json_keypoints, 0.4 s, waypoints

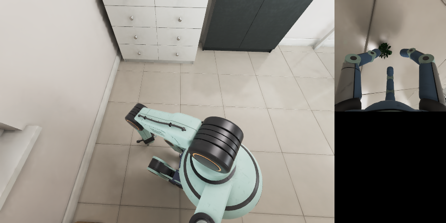R 367 -75 68, 21 -20 -96, 30 -92 26, 52, tips 0 -34 147, 29 17 146, -29 17 147. Base. Head -60 62. Camera 57 154 1235, 23 -41 -88, -87 -50 0
{"arm": {"points": [341.8, -50.8, 182.8, 355.8, -42.0, 58.7, 377.2, -107.7, 77.1], "thumb": [0.0, -33.8, 146.9], "index": [29.1, 16.9, 146.3], "middle": [-29.3, 16.7, 146.6]}, "base": [0.0, 0.0, 0.000], "head": [-1.047, 1.083]}

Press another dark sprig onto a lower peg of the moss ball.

{"arm": {"points": [341.6, -50.9, 176.8, 355.8, -42.1, 52.8, 377.2, -107.6, 71.0], "thumb": [0.0, -34.0, 146.9], "index": [28.6, 16.7, 146.3], "middle": [-28.8, 16.4, 146.5]}, "base": [-0.6, -0.2, 0.000], "head": [-1.045, 1.081]}
